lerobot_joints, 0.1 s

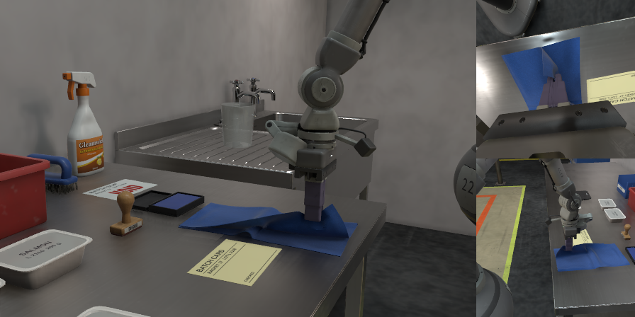R joints -3 50 -9 106 17 25 25, 502 -35 49, 0 0 -100, 69 72 0, 2. Torso joints 270. Camera 904 722 340, -31 -92 -22, -95 32 1
{"j1.pos": -3.2, "j2.pos": 50.0, "j3.pos": -9.5, "j4.pos": 106.2, "j5.pos": 17.5, "j6.pos": 25.3, "j7.pos": 24.7, "grip.pos": 2, "t1.pos": 269.8}

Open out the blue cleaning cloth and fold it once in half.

{"j1.pos": 0.4, "j2.pos": 44.1, "j3.pos": -9.6, "j4.pos": 112.4, "j5.pos": 16.4, "j6.pos": 24.8, "j7.pos": 21.2, "grip.pos": 0, "t1.pos": 269.8}
